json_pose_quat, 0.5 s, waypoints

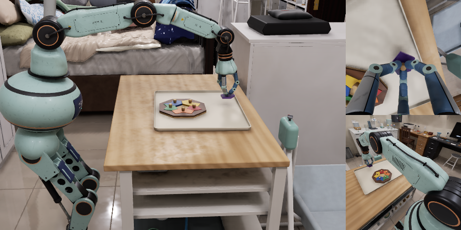R 706 44 68, 12 1 -99, 56 -83 6, 9, tips 0 -13 146, 10 6 145, -11 6 145. Base. Camera 368 -1632 661, 5 92 -39, 100 -5 1
{"arm": {"position": [0.706, 0.044, 0.068], "rotation": [0.012, 0.954, 0.294, 0.059], "gripper": 0.009, "thumb": [0.000, -0.013, 0.146], "index": [0.010, 0.006, 0.145], "middle": [-0.011, 0.006, 0.145]}, "base": [0.000, 0.000, 0.000]}

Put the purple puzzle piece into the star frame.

{"arm": {"position": [0.564, 0.011, 0.092], "rotation": [-0.001, 0.926, 0.374, 0.053], "gripper": 0.000, "thumb": [0.000, -0.002, 0.140], "index": [-0.003, -0.002, 0.137], "middle": [0.003, -0.002, 0.137]}}
